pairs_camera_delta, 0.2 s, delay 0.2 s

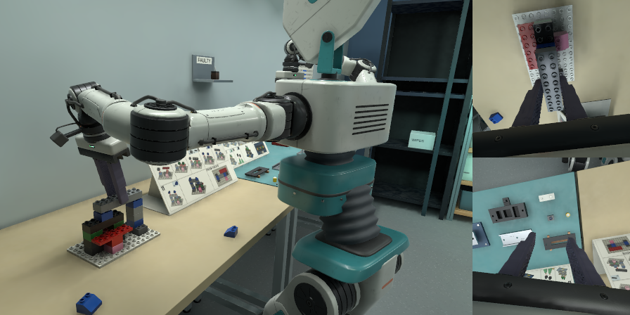R 215 -192 1331, -4 97 26, -76 14 -63, 57. L -303 99 806, 9 89 46, -86 -17 49, 30. Base. Camera 438, 4 -97 -25

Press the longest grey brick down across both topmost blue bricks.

R: position x=+0 y=+0 z=+0 rotation rx=-0.1 ry=+0.1 rz=-0.1 | L: position x=-1 y=+15 z=+4 rotation rx=-0.4 ry=+0.0 rz=-0.1 grip=-10 | base forward=+0 left=+0 turn_left=+0.0
